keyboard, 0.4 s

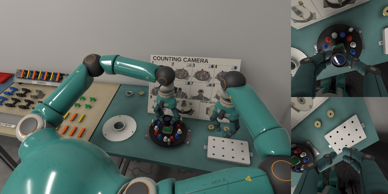R 239 653 530, 0 100 0, 71 0 -71, 13, tips 0 -15 146, 12 15 146, -12 15 147. L 33 684 636, 0 100 1, 80 0 -60, 30, tips 0 24 145, 12 -23 146, -12 -22 146. Base. Camera 789, -6 65 76, 100 9 0

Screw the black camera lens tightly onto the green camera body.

L> a1 e49 j1 x14
